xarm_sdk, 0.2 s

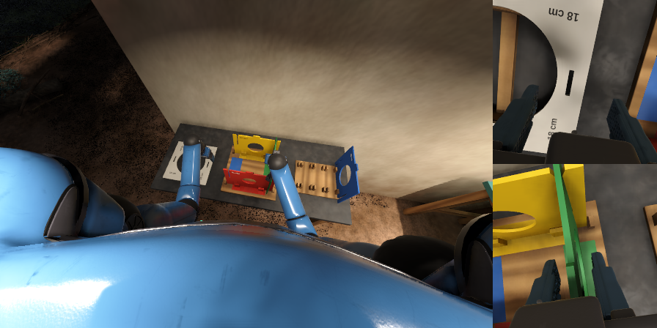R 534 -80 956, 56 -3 -83, -5 -100 0, 36. L 521 304 888, 17 -1 -99, -5 -100 0, 76. Base. Camera 93 8 1725, 45 6 -89, 13 -99 0
right.set_servo_cartesian([533.8, -79.8, 955.7, -179.8, -34.0, -2.9])
right.set_gripper_position(327)
left.set_servo_cartesian([521.4, 304.2, 888.1, -179.8, -9.9, -2.8])
left.set_gripper_position(687)
base.move(0.0, 0.0, 0.0)

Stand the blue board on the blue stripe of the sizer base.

right.set_servo_cartesian([530.9, -79.2, 965.4, -179.8, -34.0, -2.9])
left.set_servo_cartesian([521.2, 304.1, 888.2, -179.8, -9.9, -2.8])
base.move(-0.1, 0.1, 0.0)
